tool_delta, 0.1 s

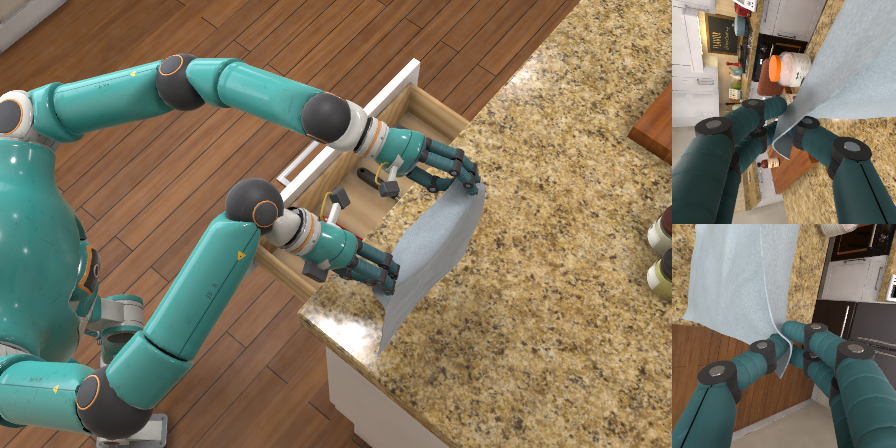R 55 1026 399, 71 69 -15, 66 -72 -24, 0, tips 0 -4 147, 12 6 147, -12 6 148. L 185 1036 558, 90 35 -28, -36 93 0, 0, tips 0 5 147, 12 -6 148, -12 -4 148. Camera 1591, -1 90 43, 100 1 0

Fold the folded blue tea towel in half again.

R498501504500499502501t500514494i500490496m500488495 L501507506501500502500t500474484i500520489m500521489
